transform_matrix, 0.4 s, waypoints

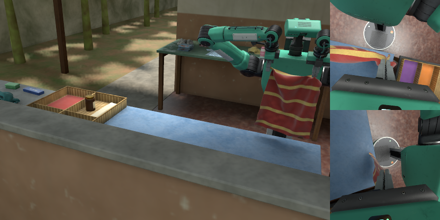R 348 -117 412, -33 -2 -94, -94 -4 33, 3. L 338 115 410, -33 -1 -94, -5 100 0, 3. Base. Camera 2089 16 903, -84 -35 -41, -40 92 2
right matrix: 0.046 -0.943 -0.331 0.348 -0.999 -0.043 -0.016 -0.117 0.001 0.331 -0.943 0.412; gripper: 0.003
left matrix: -0.943 -0.047 -0.330 0.338 -0.046 0.999 -0.013 0.115 0.331 0.003 -0.944 0.410; gripper: 0.003
base: 0.000 0.000 0.000

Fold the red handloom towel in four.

right matrix: 0.002 -0.908 -0.418 0.290 -1.000 -0.001 -0.002 -0.115 0.001 0.418 -0.908 0.410
left matrix: -0.909 -0.003 -0.416 0.291 -0.003 1.000 0.000 0.115 0.416 0.001 -0.909 0.411
